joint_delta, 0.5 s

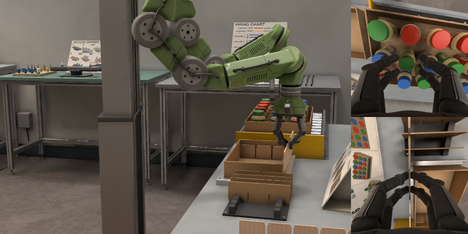R joints -10 -28 59 71 135 127 -22, 420 -138 78, 0 -1 -100, -98 21 0, 0, tips 18 -6 145, 18 7 145, -18 6 145, -18 -6 145. L joints 24 -1 28 90 108 162 -12, 441 360 136, 0 0 -100, 10 99 0, 44, tips 18 30 147, 18 -30 147, -18 -30 147, -18 30 147. Torso joints 836. Base. Camera 174 -1771 474, -6 98 -19, 100 6 -1

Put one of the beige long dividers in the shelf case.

R298542468507489526686500t500522487i500469480m500469481r500531480 L500499502500500501499501t500500499i500500500m500500500r500500500 B500500500
